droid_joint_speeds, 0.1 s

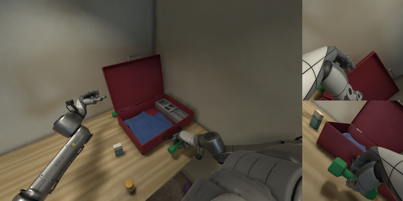R joints -42 71 -12 116 -33 -16 95, 357 -483 866, 24 2 -97, 97 4 24, 14, tips 17 43 133, 24 74 135, 6 73 135, -12 73 131. L joints 51 5 -49 74 -1 -19 137, 743 -235 1146, 11 -99 -2, -99 -11 11, 59, tips 12 -13 134, 25 -88 135, 6 -89 136, -11 -89 131. Torso joints 811. Base. Head -41 36. Camera 120 -62 1526, 61 -54 -58, -66 -75 0

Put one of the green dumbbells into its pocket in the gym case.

[-0.04, 0.14, 0.06, 0.10, 0.09, -0.06, 0.04, 1.00, 0.000, -0.010, 0.000, 0.000, 0.000, 0.000, 0.000, 0.000, 0.000, 0.000, 0.000, 0.000, 0.00, 0.00, 0.00, 0.00, 0.00, 0.00, 0.00, 0.43, 0.000, 0.000, 0.000, 0.000, 0.000, 0.000, 0.000, 0.000, 0.000, 0.000, 0.000, 0.000, 0.000, 0.000, 0.000, 0.00, 0.00, 0.00]
